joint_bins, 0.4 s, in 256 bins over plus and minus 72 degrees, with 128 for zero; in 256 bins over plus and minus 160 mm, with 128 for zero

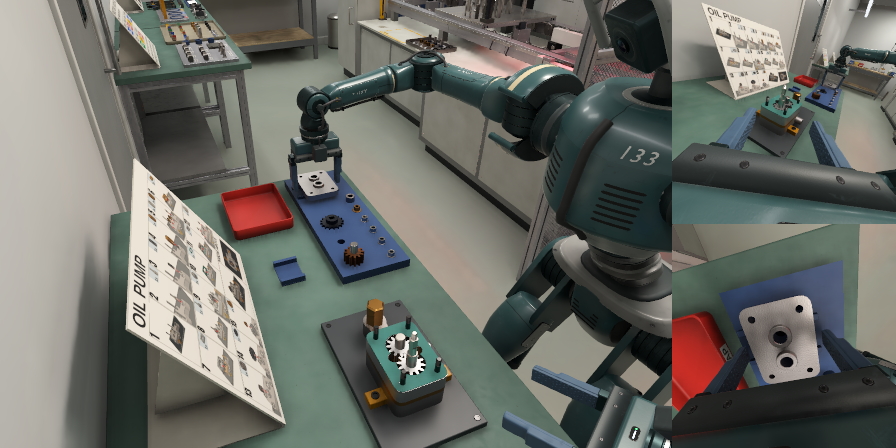R joints 91 84 -97 90 -90 84 -84, 400 -529 46, 0 -1 -100, -100 1 0, 101. L joints 62 92 -88 123 8 32 -119, 395 219 138, 45 -88 -13, -89 -45 -1, 75. Torso joints 369. Base. Camera 725 447 631, -29 -76 -57, -93 37 -2

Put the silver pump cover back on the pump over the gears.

128 128 128 129 127 128 129 169 128 128 128 128 128 128 128 174 128 128 128 128
